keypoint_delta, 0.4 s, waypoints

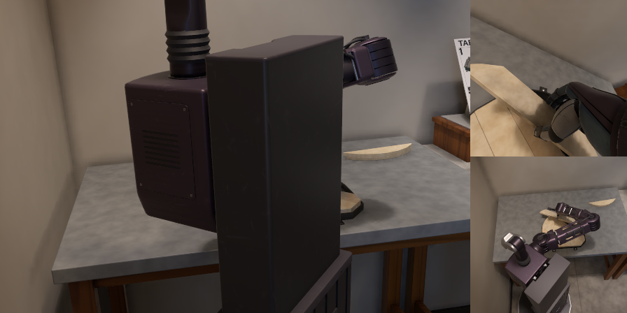R 64 437 1291, -16 98 -12, 24 16 96, 43, tips 13 12 105, 18 68 106, 3 69 106, -11 69 103, -23 64 92. Base. Camera 527, -2 32 95, 100 5 0

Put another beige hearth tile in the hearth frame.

R581504495483499519505499477t503537488i500480496m500487497r501495499l500500500 B500500500
